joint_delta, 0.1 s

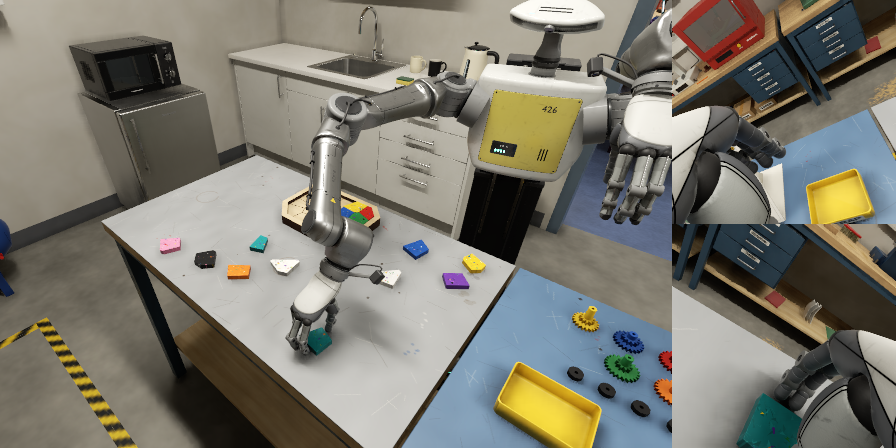R joints 82 51 -95 60 -112 48 -114, 808 -317 869, 2 0 -100, 92 -39 2, 58, tips 13 14 134, 25 88 136, 7 88 136, -11 44 71. L joints 103 61 -67 119 81 -89 81, 616 118 1240, 0 0 -100, -100 0 0, 104, tips 9 10 133, 25 -112 135, 7 -113 135, -11 -113 131. Torso joints 704. Base. Camera 1261 -58 1543, -74 -34 -58, -42 91 0

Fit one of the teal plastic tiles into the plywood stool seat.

R500500500500500500500491t501505500i500495500m500495500r500500499 B500500500
